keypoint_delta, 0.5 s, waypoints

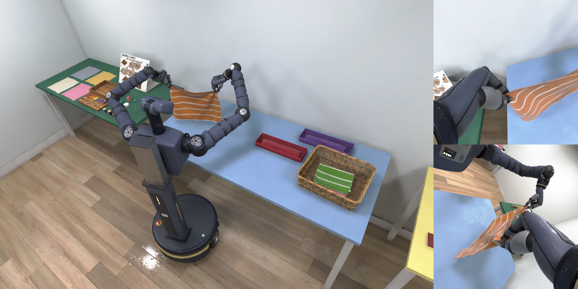R -106 984 1571, -21 95 23, -98 -19 -8, 0, tips 12 39 125, 17 51 125, 6 45 63, -11 43 56, -22 42 51. L -439 984 1685, 23 97 -1, -32 7 -94, 0, tips 13 -40 125, 17 -51 126, 7 -45 63, -10 -43 56, -22 -42 51. Base. Camera 1336, -7 69 72, 99 10 0

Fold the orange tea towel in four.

R503503485504492530506497519t504514496i502488496m500500500r500500500l501499500 L499500507503498486503500487t503486496i502512495m500500500r500500500l500500500 B500500500
